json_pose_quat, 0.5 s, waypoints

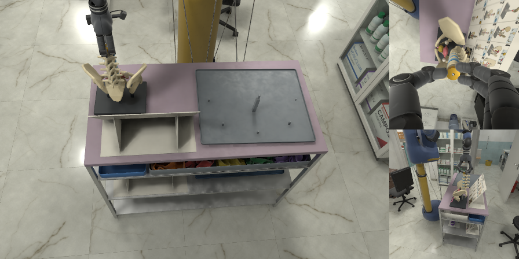R 183 -826 1250, 0 0 -100, 86 -52 0, 18, tips 0 -25 157, 15 12 159, -15 19 161. Base. Camera 1012 -1221 2159, -34 38 -86, 67 74 6
{"arm": {"position": [0.183, -0.826, 1.250], "rotation": [0.000, 0.871, 0.491, 0.000], "gripper": 0.018, "thumb": [0.000, -0.025, 0.157], "index": [0.015, 0.012, 0.159], "middle": [-0.015, 0.019, 0.161]}, "base": [0.000, 0.000, 0.000]}

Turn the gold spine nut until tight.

{"arm": {"position": [0.181, -0.829, 1.249], "rotation": [0.000, 0.871, 0.492, 0.001], "gripper": 0.041, "thumb": [0.000, -0.038, 0.159], "index": [0.015, 0.033, 0.160], "middle": [-0.015, 0.032, 0.161]}}
